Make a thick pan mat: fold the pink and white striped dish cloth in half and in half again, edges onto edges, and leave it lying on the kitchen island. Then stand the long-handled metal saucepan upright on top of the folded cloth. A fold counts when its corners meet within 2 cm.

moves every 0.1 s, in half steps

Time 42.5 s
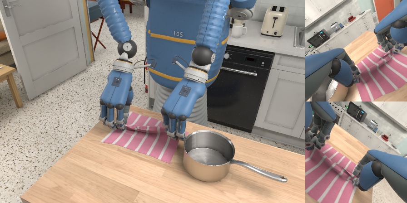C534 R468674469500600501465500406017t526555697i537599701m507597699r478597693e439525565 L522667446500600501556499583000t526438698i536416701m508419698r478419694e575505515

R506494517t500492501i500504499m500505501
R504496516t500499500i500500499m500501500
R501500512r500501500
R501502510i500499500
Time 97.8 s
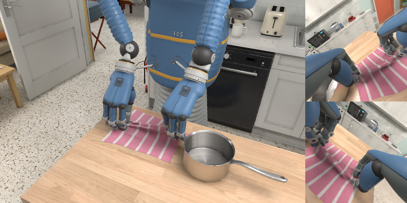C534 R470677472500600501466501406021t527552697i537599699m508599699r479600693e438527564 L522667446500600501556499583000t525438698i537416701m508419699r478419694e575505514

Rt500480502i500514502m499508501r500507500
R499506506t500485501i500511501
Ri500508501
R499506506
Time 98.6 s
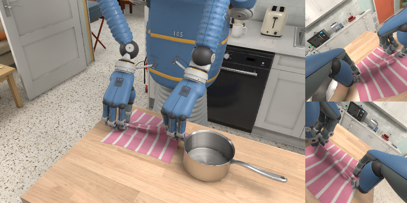C534 R470677473500600501465501406015t528559694i537599697m507601698r478602693e438527564 L522667446500600501556499583000t525438698i536416701m508419699r478419694e575505514

R500500504t501515496i500492498m500495499r500498500
R500500504t499499501i500499501m500498500r500497500
R500500504t499490504i500504502m500500501r500496500
Rt499489504i500504502r500496500
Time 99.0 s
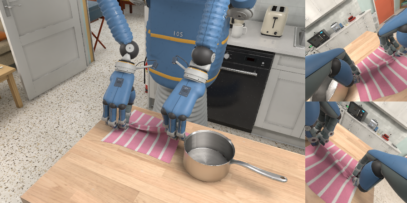C534 R470677473500600501465501406007t528563693i537594697m507598697r478599693e438527564 L522667446500600501556499583000t525438698i536416701m508419699r478419694e575505515

Rt499492503m500500501
Rt499494502i500504502m500500501r500498500
Rt499494502m500500501r500498500
hold
Rt500495501i500503501
Rt500496501i500503501r500499500
Rt500496501
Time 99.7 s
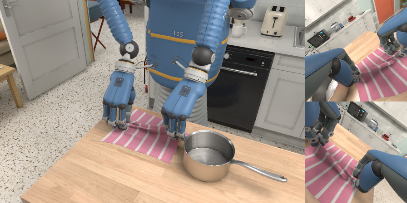C534 R470677473500600501465501406018t527554696i537597698m507598699r478595693e438527564 L522667446500600501556499583000t525438698i536416701m508419699r478419694e575505514

hold
hold
Ri500503501
hold
hold
Rt500497501
hold
hold
Rt500497501
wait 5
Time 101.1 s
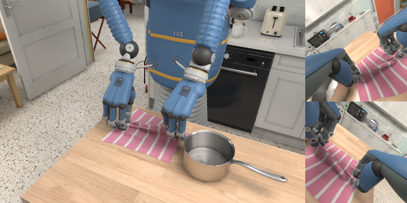C534 R470677473500600501465501406019t527553697i537598699m507598699r478595693e438527564 L522667446500600501556499583000t525438698i536416701m508419699r478419694e575505514

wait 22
R501490506
R500472504t500496501i500503501m500502501r500503500
R506448503t500495501i500503501m500504501r500507500
R516432500500498500500i500502500r500508500
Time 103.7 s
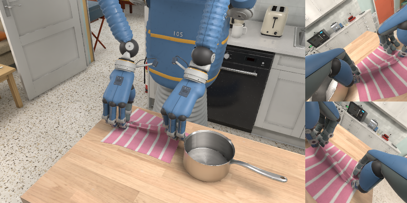C534 R470674473500600501465501406025t526549698i537601700m507600700r478598693e438525566 L522667446500600501556499583000t525438698i536416701m508419699r478419694e575505515

R540442498500492500500
R562464494500488500500
R580486492500484500500
R583498489500484500500
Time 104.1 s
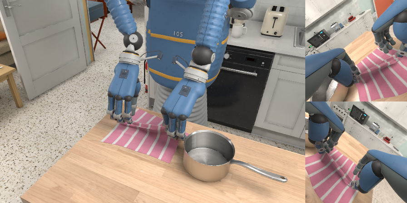C534 R478667472500600501470501405028t526548698i537602700m507602700r478603693e443520567 L522667446500600501556499583000t525438698i536416701m508419699r478419694e575505515

R571504491500486500500
R552506495500490500500
R528504499
hold
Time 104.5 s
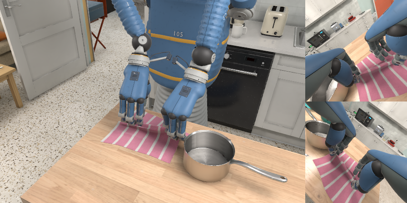C534 R488668470499600502476502403028t526548698i537602700m507602700r478603693e448521563 L522667446500600501556499583000t525438698i536416701m508419699r478419694e574505515

hold
hold
hold
hold
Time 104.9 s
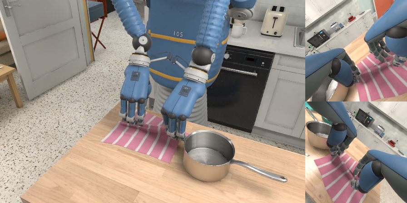C534 R488668470500600501477501403028t526548698i537602700m507602700r478603693e448521563 L522667446500600501556499583000t525438698i536416701m508419699r478419694e574505515

hold
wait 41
R501500508t500503500i500499500m500497500r500499500
R503504512498498498500t500504500i500496500m500496500r500495500
R503512512i500499500m500499499
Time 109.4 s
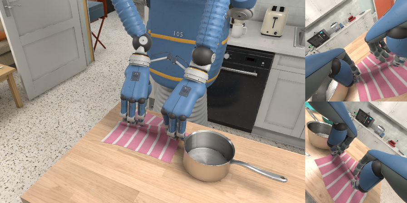C534 R489669471500600501477501403023t527551698i537600700m507599700r478600694e448521563 L522667446500600501556499583000t525438698i536416701m508419699r478419694e575505515

R501520510t501510498i500495499m500497499
R499524506t500502500i500499500m500498500
R498526504t500507498i500496499m500497499
R498524502t499496501i500500501m500500501
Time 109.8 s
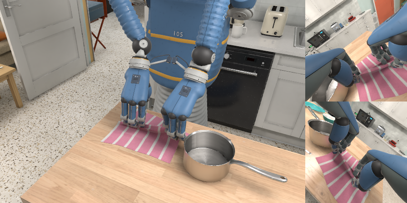C534 R489673471501600501478501403013t527557697i537596699m507596699r478598693e446524562 L522667446500600501556499583000t525438698i536416701m508419699r478419694e575505515

R498520500m500501501
R498514502m500501500
hold
hold
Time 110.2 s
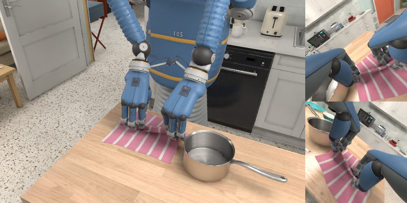C534 R489675471501600501478501403019t526553698i537597700m507597699r478598693e446527561 L522667446500600501556499583000t525438698i536416701m508419699r478419694e575505515

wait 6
R498500504
R498502504
R500506504
R500506502
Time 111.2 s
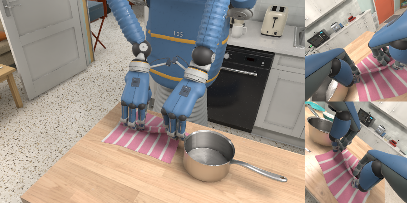C534 R489676471501600501478501403019t526553698i537597700m507597699r478598693e445527561 L522667446500600501556499583000t525438698i537416701m508419699r478419694e575505515

R500506502
hold
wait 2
Rt500501500i501499500
Rt500506500i500495500m500496501r500496500
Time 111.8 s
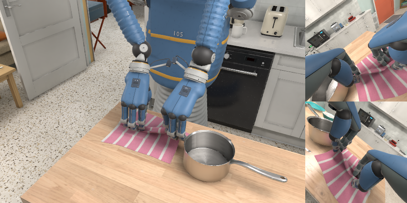C534 R489676471501600500477500403018t526553698i537596700m507597699r478598693e445528560 L522667446500600501556499583000t525438698i537416701m508419699r478419694e575505514

Ri500495500
Rt500506500i500494500m500495500r500495500
Rt500505500i500494500m500494500r500495500
Rt500505500i500494500m500494500
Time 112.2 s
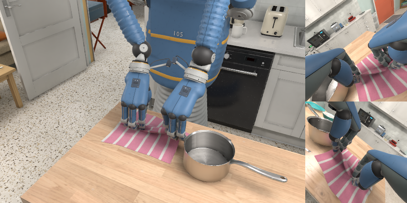C534 R489676471501600500477501403007t526559698i537590700m507592700r478593694e445528560 L522667446500600501556499583000t525438698i537416701m508419699r478419694e575505514

Rt500505500i500494500m500494500r500495500
R499500506t500505500i500494500m500494500r500495500
Rt500506499i500494499m500494499r500495500
Rt500507499m500494499r500495500
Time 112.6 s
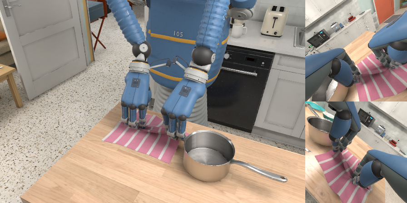C534 R489676471501600500478501403000t526563699i537585701m507584700r478586694e445528560 L522667446500600501556499583000t525438698i537416701m508419699r478419694e575505514

Rt501510497i499492498m500497499r500495500
Rt502522492i499485494m500495497
Rt504533487i498478492m501492496
Rt504534486i498477491m501492496
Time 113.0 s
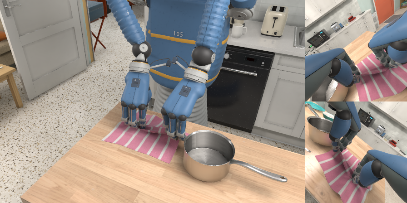C534 R489676471501600500478500403000t526567698i537585701m507579698r478581694e445528560 L522667446500600501556499583000t525438698i537416701m508419699r478419694e575505514

hold
Rt505528488
hold
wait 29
R498488504
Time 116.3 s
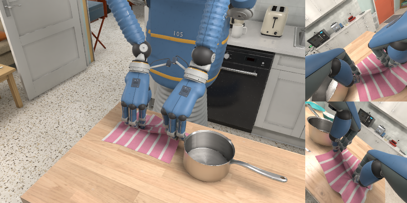C534 R489676471501600500478500403000t525570697i535585701m507580698r478581694e445528560 L522667446500600501556499583000t525438698i537416701m508419699r478419694e574505515

R498474504t504518492i501488496m500501498r499505501
R498456504t502491500i501505499m499520504r499516501
R498442504500502502500t502474501i501522499m500524501r500522500
R485442508502504502500t502468502i500518498m500531504r500526500
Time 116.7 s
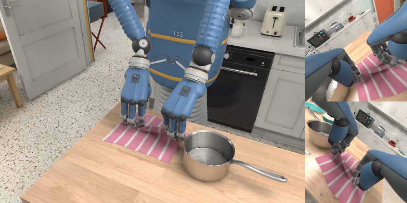C534 R488670471501600500477500403019t527554697i537598700m507601700r478600694e446524562 L522667446500600501556499583000t525438698i536416701m508419699r478419694e575505515

R471452511502506502500t500476501i500520499m500516499r501516499
R453468515502510500500i500511499r500509500
R442482518500512500500t500496500i500507500
R434492521500514500500r500501500
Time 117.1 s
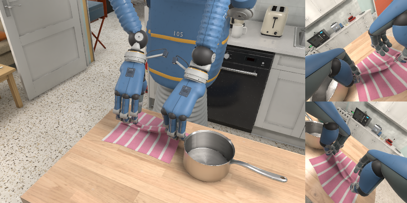C534 R482665473500600501472501404049t526537698i537612699m507612699r478613694e445519567 L522667446500600501556499583000t525438698i536416701m508419699r478419694e575505514

R434496521500514500500
R444494518500512500500
R457494515502510500500
R475496511
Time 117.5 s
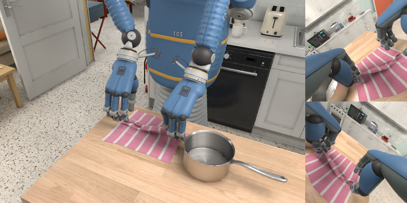C534 R473665475501600500466501406050t526537698i537613699m507613699r478613694e440518570 L522667446500600501556499583000t525438698i536416701m508419699r478419694e575505514

hold
R496498504500500502500
hold
hold
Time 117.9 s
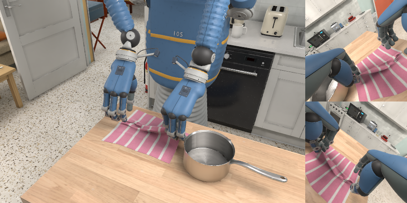C534 R472665475500600501466501406050t526537698i537613699m507613699r478613694e440517570 L522667446500600501556499583000t525438698i537416701m508419699r478419694e575505515

hold
hold
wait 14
R502504504500508500500i500501500r500498500
R503510506500516500500t500505500i500498500m500499500
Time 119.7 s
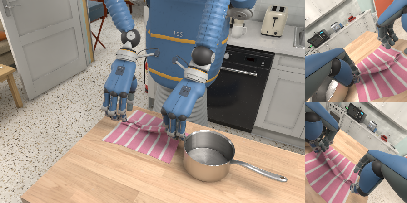C534 R472665475500600501464501407050t526537698i537613700m507612699r478612694e440517570 L522667446500600501556499583000t525438698i536416701m508419699r478419694e575505515

R507518507500526500500t500502500m500498500
R507524507500532500500t500505500i500497500
R509530507500534500500t500499500i500501500m501500500
R509536509500532502500i501500500m501500500
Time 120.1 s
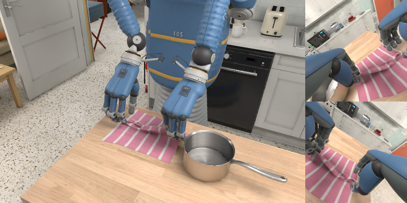C534 R473669476501600501449501414045t527540698i537611699m507611699r478611694e444520566 L522667446500600501556499583000t525437698i537416701m508419699r478419694e574505515

R507536507500522502500m500500501
R505532506i500499500m499500500
R500520504
hold
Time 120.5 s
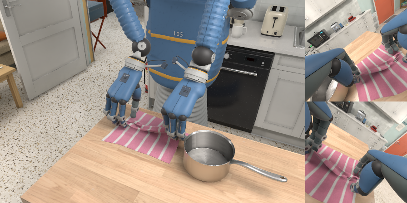C534 R474675476500600501442501418046t526539698i537611699m507611699r478611694e448524562 L522667446500600501556499583000t525437698i537416701m508419699r478419694e574505515

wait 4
R500498502
hold
hold
R500500504
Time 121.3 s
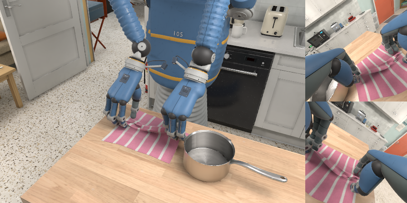C534 R474675476500600501443501418046t526539698i537610699m507611699r478611694e448524561 L522667446500600501556499583000t525437698i537416701m508419699r478419694e575505515

R498504504
R498506504
R498508502
R500506502
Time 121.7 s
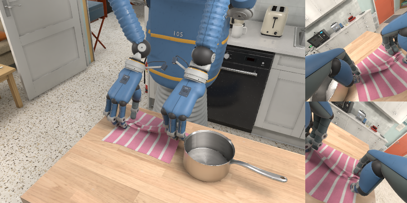C534 R474676476500600501443501418046t526539698i537610699m507611699r478611694e448525561 L522667446500600501556499583000t525437698i537416701m508419699r478419694e575505515

R500506502
hold
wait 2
Ri500501500
Ri500502501
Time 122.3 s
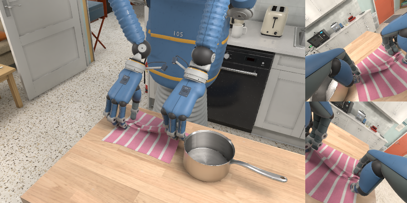C534 R474677476500600501443500418046t526539698i537610699m507611699r478611694e448525561 L522667446500600501556499583000t525437698i537416701m508419699r478419694e575505514

hold
R498502504t500490500i501512501m501510500r500509500
R498504502500498498500t500482500i501523500m500518500r500516500
R496504500500496498500t500477500i500529500m500521500r500523500
R494504499500494498500i500529498m500515500
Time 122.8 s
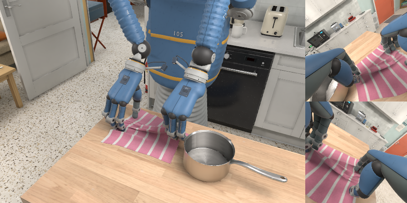C534 R474677476500600500443500418081t526522698i537630700m507628699r478628694e448525561 L522667446500600501556499583000t525437698i537416701m508419699r478419694e575505514

R494502499502492498500t500492500i500520498m500510500
R494504499502492498500i500508499m500507501
R496504496502492498500i500492501m500506501
R496504496i500488501m500505501
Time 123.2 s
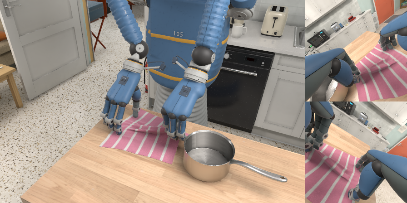C534 R473677475500600500447500415101t526514698i537646699m507636699r478636694e446526561 L522667446500600501556499583000t525437698i537416701m508419699r478419694e575505514

R496504496502494500500i500490501
R496504498502494498500t500504500i500499501m500500501r500497500
R496504498502492498500t500508500i500500501m500497501
R496504498502492498500r500497500
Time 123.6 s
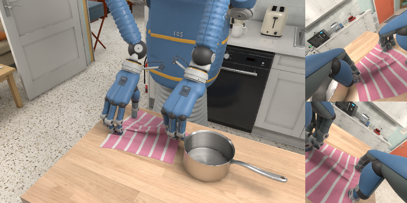C534 R473677474500600500449500414095t526516698i537638700m507636699r478635694e445526561 L522667446500600501556499583000t525437698i537416701m508419699r478419694e575505514

R496506498502492498500t500504500i500499500m500498500r500498500
R496504498502492498500i500499500m500498500r500497500
R496504496502492498500r500497500
R496504496502492498500
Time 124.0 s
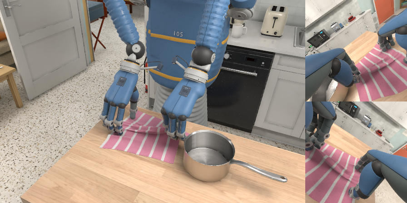C534 R472677473500600500453500412087t526521698i537636700m507632699r478631694e444526562 L522667446500600501556499583000t525437698i537416701m508419699r478419694e575505514

Ri500499500m500499500r500498500
hold
hold
Rr500499500
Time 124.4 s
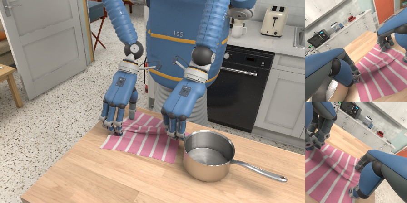C534 R471677472500600500455500411086t526521698i537635700m507631699r478629694e443526562 L522667446500600501556499583000t525437698i537416701m508419699r478419694e575505514

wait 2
R500488504
R500474504
R500460504
R500454504t500493500m500505501r500508500
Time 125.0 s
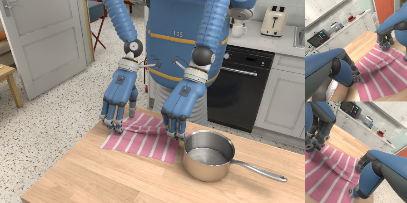C534 R471674472501600501455501411086t526521698i537635700m507631699r478629694e443524563 L522667446500600501556499583000t525437698i537416701m508419699r478419694e575505514

R500464504
Rt500494500m500504500
hold
hold
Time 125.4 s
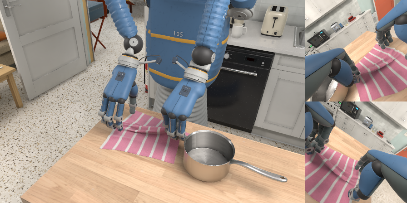C534 R472670472501600501455501410095t526514698i537635700m507636699r478636694e444521565 L522667446500600501556499583000t525437698i537416701m508419699r478419694e575505515

hold
hold
Rt500509500i500492500m500492500r500492500 L498490504
R500494502t500513500i500489500m500488500r500488500 L496484504
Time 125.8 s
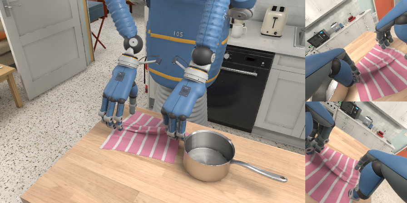C534 R472670472501600501455501411086t526519698i537631700m507631700r478632694e444521565 L522667446500600501556499583000t525437698i537416701m508419699r478419694e575505515

Rt500512500i500489500m500488500r500488500 L492476505
R500492500t500510500i500488500m500488500r500488500 L492470505
R502492500498498502500t500508500i500494500m500495500r500495500 L490466505
R502490500t500501500i500494500m500495500r500495500 L490464505
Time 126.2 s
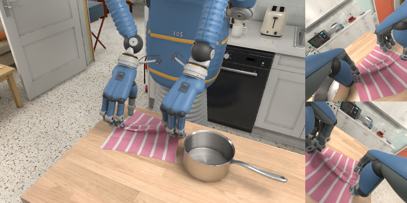C534 R472669472501600501456501410061t526532698i537618700m507619699r478619694e444521565 L520663446500600501556499583000t525437698i537416701m508419699r478419694e575503517

R502490500t500502500 L490462505
Rm500499500 L491464507
R500492502t501509499i500494499m500498500 L490468505
R500494502t500502500i500499500m500499500 L492476505
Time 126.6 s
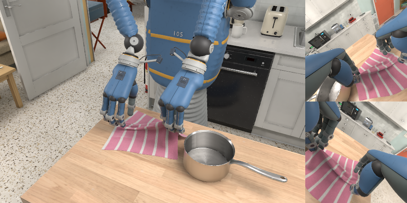C534 R472668471500600500456500410053t527536698i537613700m507616699r478617694e445520565 L519658447500600501556499583000t525437698i537416701m508419699r478419694e575499520

Ri500501500
R500496502i500503500 L498490502
hold
hold
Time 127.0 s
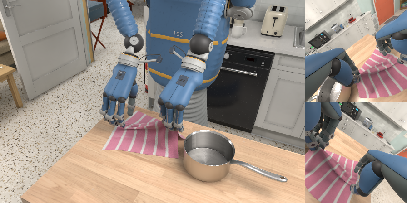C534 R472668471500600500456500410055t526534698i537615700m507616699r478617694e445520565 L519656447500600501556499583000t525437698i537416701m508419699r478419694e576499521

L500496504
hold
hold
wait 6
R500500504500504500500t500504500i500497500m500497500r500496500
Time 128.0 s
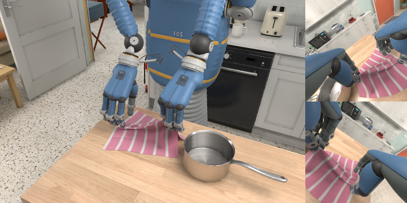C534 R472668471500600500456500410055t526534698i537615700m507615699r478617694e445520565 L519656447500600501556499583000t525437698i537416701m508419699r478419694e576498521

R500504504502508498500t500505500i500495500m500495500r500494500
R502512504t500505500m500495500
R500518502t500504500i500496500m500495500r500495500
R500522504i500499500m500499500
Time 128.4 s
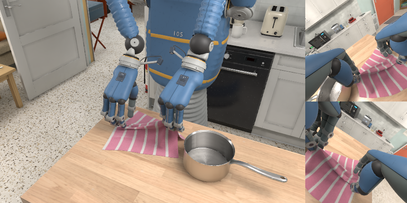C534 R472670471501600501453502412043t527540698i537610700m507609699r478610694e446521564 L519656447500600501556499583000t525437698i537416701m508419699r478419694e576498521

R498524504t501511498i500494499m500497499
R500524504t500502500i500499500m500499500
R500522504t500508498i500495499m500496499
Rt499495501i500501501m500500501
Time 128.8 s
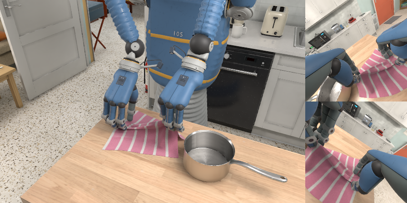C534 R472675471501600501453502412033t527547697i537606699m507606699r478608694e445524562 L519656447500600501556499583000t525437698i537416701m508419699r478419694e576498521

Rt499496501
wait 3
R498498502
hold
hold
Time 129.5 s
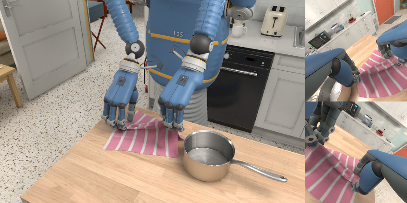C534 R472675471501600501453501412039t526542698i537608700m507607700r478608694e445525562 L519656447500600501556499583000t525437698i537416701m508419699r478419694e576498521

hold
R500500504
R500504504
R500508504
R500508504
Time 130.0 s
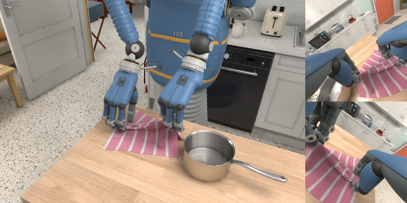C534 R472676471501600501453501412039t526542698i537608700m507607700r478608694e445525562 L519656447500600501556499583000t525437698i537416701m508419699r478419694e576498521

R500508504
R500508504
R500510504
hold
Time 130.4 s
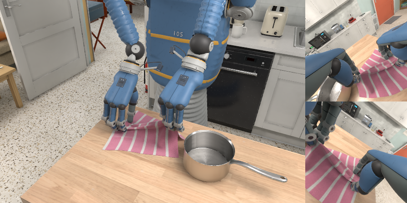C534 R472676471501600500453501412039t526542698i537607700m507607700r478608694e445526561 L519656447500600501556499583000t525437698i537416701m508419699r478419694e576498521

Ri501502500m500501500
hold
R501508506
hold
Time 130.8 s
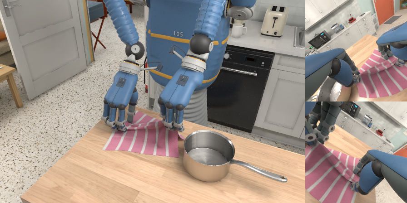C534 R472677471501600501453501412039t526542698i537607699m507607699r478608694e445526561 L519656447500600501556499583000t525437698i537416701m508419699r478419694e576499521

Ri500502501
Rt500505500i500495501m500496500r500495500
R501506506i500491500
R501506506t500506500i500495500m500495500r500494500
Rt500505500i500495500m500495500r500495500
